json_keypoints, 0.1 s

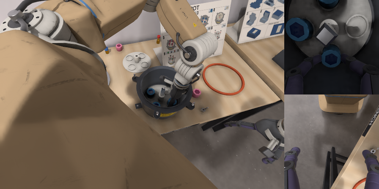R 398 -94 128, 0 0 -100, 0 100 0, 126, tips 0 -74 146, 0 74 147. L 335 193 51, 0 0 -100, 91 43 0, 35, tips 0 25 146, 0 -26 146. Base. Head 55 60. Camera 60 56 583, 28 41 -87, 82 -57 0
{"right": {"points": [398.6, -93.4, 247.8, 398.4, -166.6, 127.9, 398.4, -20.5, 127.7], "thumb": [0.0, -74.4, 146.1], "index": [0.0, 73.6, 146.7]}, "left": {"points": [335.3, 192.5, 170.8, 359.6, 204.5, 50.7, 309.9, 181.1, 50.8], "thumb": [0.0, 25.1, 145.6], "index": [0.0, -26.5, 146.3]}, "base": [0.0, 0.0, 0.000], "head": [0.959, 1.046]}

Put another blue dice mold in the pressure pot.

{"right": {"points": [398.6, -93.5, 247.8, 398.5, -166.7, 127.8, 398.5, -20.6, 127.7]}, "left": {"points": [335.7, 192.2, 167.3, 353.5, 201.0, 47.3, 317.0, 183.9, 47.4], "thumb": [0.0, 6.5, 138.3], "index": [0.0, 3.2, 134.5]}, "base": [0.0, 0.1, 0.000]}
